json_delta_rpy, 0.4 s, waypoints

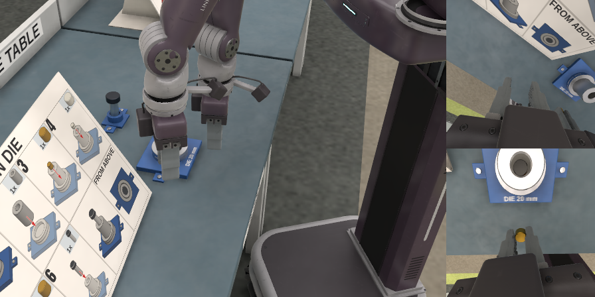R 385 41 70, 0 0 -100, -31 -95 0, 19. L 504 189 151, 1 0 -100, 0 -100 0, 32. Base. Camera 607 899 781, -21 -74 -64, -97 25 3

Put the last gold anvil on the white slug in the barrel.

{"right": {"position": {"x": 52.1, "y": -27.3, "z": 55.8}, "rotation": {"roll": -0.4, "pitch": -0.1, "yaw": -0.1}, "grip": 0.11}, "left": {"position": {"x": -0.1, "y": -0.2, "z": 0.0}, "rotation": {"roll": 0.1, "pitch": 0.0, "yaw": 0.0}}, "base": {"forward": 0.1, "left": 0.0, "turn_left": 0.0}}
